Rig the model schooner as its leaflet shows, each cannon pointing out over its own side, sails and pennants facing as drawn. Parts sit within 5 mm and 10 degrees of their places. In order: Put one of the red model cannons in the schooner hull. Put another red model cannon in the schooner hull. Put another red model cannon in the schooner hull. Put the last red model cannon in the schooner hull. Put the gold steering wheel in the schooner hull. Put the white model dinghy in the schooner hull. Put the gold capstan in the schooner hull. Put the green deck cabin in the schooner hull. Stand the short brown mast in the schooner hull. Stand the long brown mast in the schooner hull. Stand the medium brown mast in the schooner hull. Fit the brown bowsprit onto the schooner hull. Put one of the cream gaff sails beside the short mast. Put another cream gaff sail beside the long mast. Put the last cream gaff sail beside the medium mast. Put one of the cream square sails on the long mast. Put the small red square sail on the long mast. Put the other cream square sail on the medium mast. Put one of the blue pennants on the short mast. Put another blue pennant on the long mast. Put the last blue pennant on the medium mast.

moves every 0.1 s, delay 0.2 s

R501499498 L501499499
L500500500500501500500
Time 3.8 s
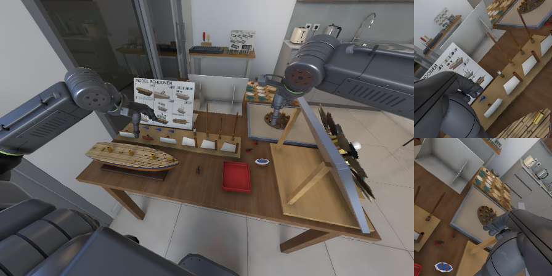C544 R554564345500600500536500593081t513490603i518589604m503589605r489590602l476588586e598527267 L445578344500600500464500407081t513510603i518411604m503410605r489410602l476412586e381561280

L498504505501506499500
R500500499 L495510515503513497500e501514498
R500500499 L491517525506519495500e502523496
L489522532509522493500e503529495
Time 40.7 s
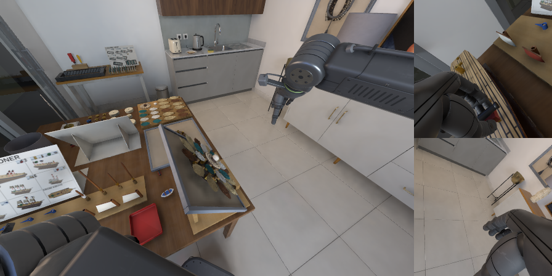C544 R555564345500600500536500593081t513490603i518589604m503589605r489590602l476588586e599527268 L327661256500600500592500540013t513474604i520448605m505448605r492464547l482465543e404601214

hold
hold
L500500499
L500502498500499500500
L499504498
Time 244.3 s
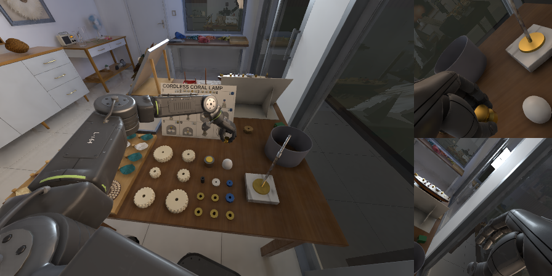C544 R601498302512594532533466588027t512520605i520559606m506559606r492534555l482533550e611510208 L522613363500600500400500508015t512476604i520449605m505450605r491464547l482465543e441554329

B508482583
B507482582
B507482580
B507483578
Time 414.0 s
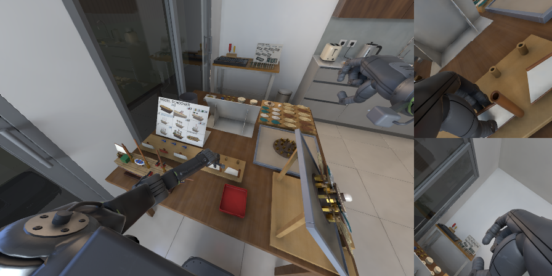C544 R574534325501571571501429571011t514522591i515556591m506536562r492533556l482533550e623535223 L513677374503600498464500407012t513474605i520450606m506449606r492466555l482467550e452612301

Lt500497500i500504500m500506500
Lt500495499i499503499m499502499
Lt501488496i498505497m499503497r500500498l501500498
L499500498t502483494i498506497m499505496
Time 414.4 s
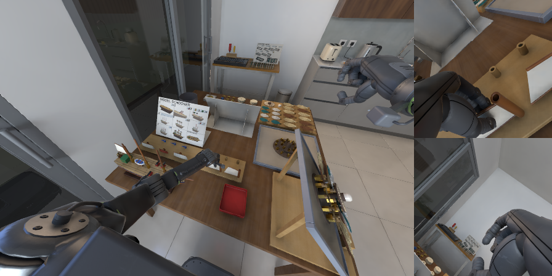C544 R574534325501571571501429571011t514522591i515556591m506536562r492533556l482533550e623535223 L513677374503600498464500407003t513471605i520455606m506455606r492466555l482467550e452612301

Lt501485494r500500498
Lt502485495i498509497m500507497r500500498l500500498
Lr500500498
Lt501486495r500500498l500500498
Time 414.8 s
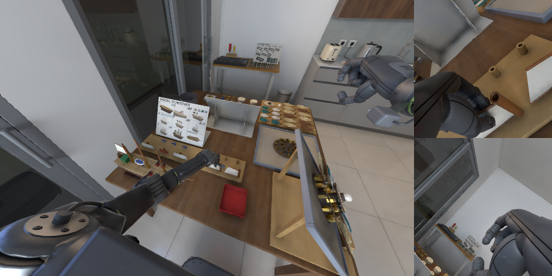C544 R574534325501571571501429571011t514522591i515556591m506536562r492533556l482533550e623535223 L513677374503600498464500407002t513469604i520455606m505455605r492466553l483467548e451612301

hold
Lr499500498l500499498
hold
Lr500500498l500499498
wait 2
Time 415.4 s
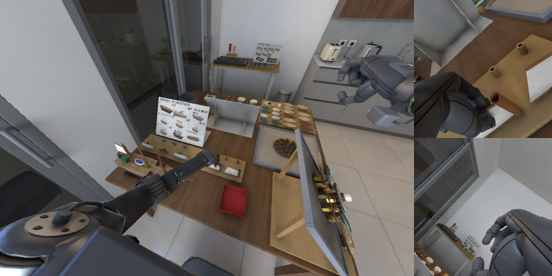C544 R574534325501571571501429571011t514522591i515556591m506536562r492533556l482533550e623535223 L513677374503600498464500407001t513469605i520456606m506455605r492466550l482466545e451612301

L500490500r500499499l500499499
L499481499
L494473496
L488469489
L481462481t502485494r500499499
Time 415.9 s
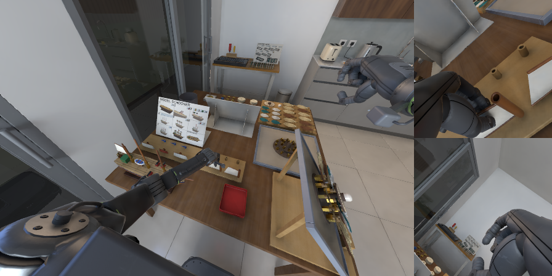C544 R574534325501571571501429571011t514522591i515556591m506536562r492533556l482533550e623535223 L513675374503600498464500407001t513469605i520456606m506455605r492465548l482465543e450612301

L474455474
L469450470
L466448469
L463447469
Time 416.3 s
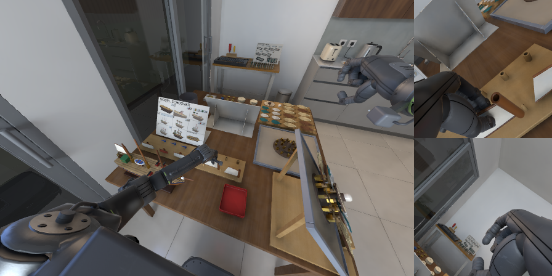C544 R574534325501571571501429571011t514522591i515556591m506536562r492533556l482533550e623535223 L508662369504600499464500407001t513469604i520456606m506455605r492464547l482465543e439612299

L461448470
L459447471e448471498
L457447472e443455504
L456448474499501501500e441440507
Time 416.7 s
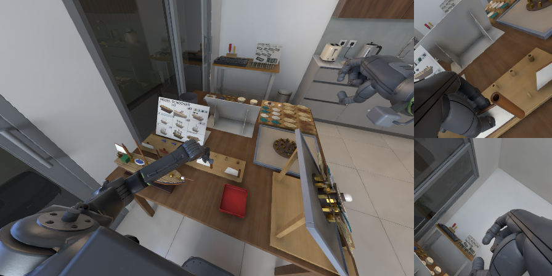C544 R574534326501571571501429571011t514522591i515556591m506536562r492533556l482533550e624535223 L496645359504600499464501407001t513469604i520456606m506455605r492464547l482465543e422609296

L454449476e443434502
L452447479499500501500e448434494
L450447482e452433485
L449447486e455428477
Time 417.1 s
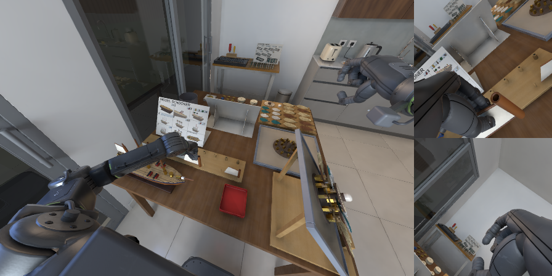C544 R574534326501571571501429571011t514522591i515556591m506536562r492533556l482533550e624535223 L483629351503600500464501407001t513469604i520456606m506455605r492464547l482465543e402592297

L449449491e461419472
L448451496499500501500
L447453500
L444455506
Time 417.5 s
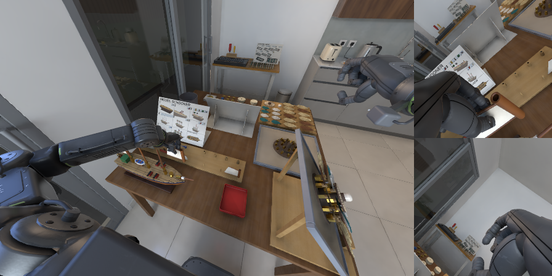C544 R574534326501571571501429571011t514522591i515556591m506536562r492533556l482533550e624535223 L464609345503600499464500407001t513469604i520456606m506455605r492464547l482465543e386567290

L442457511e496427458
L442459516501500500500e500450464
L443463520
L442470524501500501500
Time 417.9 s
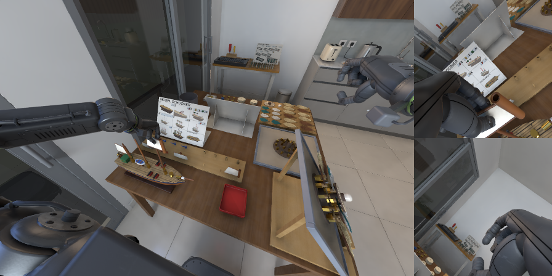C544 R574534326501571571501429571011t514522591i515556591m506536562r492533556l482533550e624535223 L448597346502600498464499407001t513469604i520456606m506455605r492464547l482465543e381537277

L441477528
L444487530
L449497531
L459509527
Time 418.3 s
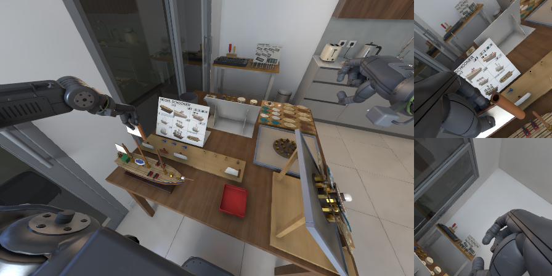C544 R574534326501571571501429571011t514522591i515556591m506536562r492533556l482533550e624535224 L428585354501600499464500407001t513469604i520456606m506455605r492464547l482465543e380530269

L469518522
L480525514501499502500
L488526508
L494519503
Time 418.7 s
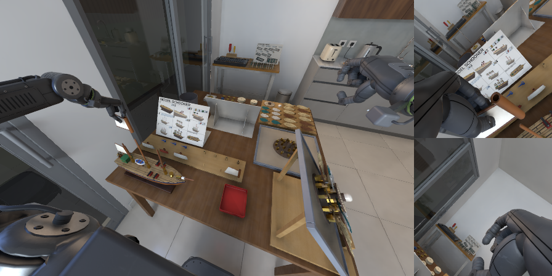C544 R574534326501571571501429571011t514522591i515556591m506536562r492533556l482533550e624535223 L411585365502600499463500407001t513469604i520456606m506455605r492464547l482465543e380536273

hold
hold
L501500498
hold
